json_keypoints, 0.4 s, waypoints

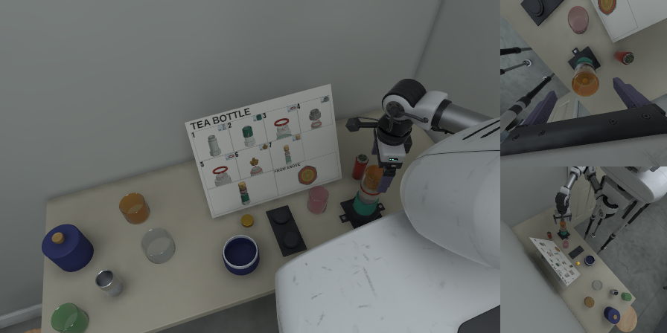R 514 -200 221, 0 0 -100, 90 -44 0, 105. Base. Camera 108 250 951, 59 -18 -79, -36 -93 -6
{"arm": {"points": [514.4, -200.0, 340.9, 458.3, -172.4, 220.8, 570.6, -228.2, 221.0]}, "base": [0.0, 0.0, 0.000]}

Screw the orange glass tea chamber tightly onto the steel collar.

{"arm": {"points": [479.3, -175.8, 381.1, 421.1, -147.3, 261.0, 537.5, -204.8, 261.2]}, "base": [-0.1, 0.0, 0.000]}
